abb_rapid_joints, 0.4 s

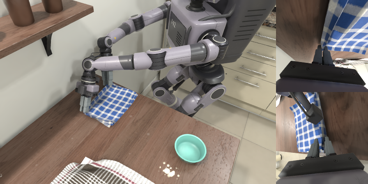R joints 79 -12 -74 37 -86 63 -3, 558 153 792, 7 61 -79, 71 -59 -39, 22. L joints 91 8 -111 28 -106 76 -105, 685 307 789, 29 49 -82, -77 63 10, 8. Torso joints 220. Camera 588 935 1486, -17 -69 -70, -97 22 2
T_ROB_R: MoveAbsJ [79.4,-12.0,-74.4,36.6,-86.0,62.5,-2.5], vmax, fine, tool0;
T_ROB_R: g_MoveTo 22.3;
T_ROB_L: MoveAbsJ [90.8,8.2,-111.0,27.8,-106.1,75.5,-105.4], vmax, fine, tool0;
T_ROB_L: g_MoveTo 8.3;
Set_torso [220.5];

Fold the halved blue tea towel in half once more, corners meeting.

T_ROB_R: MoveAbsJ [79.6,-12.2,-74.4,36.4,-86.0,62.6,-2.4], vmax, fine, tool0;
T_ROB_L: MoveAbsJ [90.8,8.1,-111.0,27.6,-106.1,75.5,-105.5], vmax, fine, tool0;
T_ROB_L: g_MoveTo 24.1;
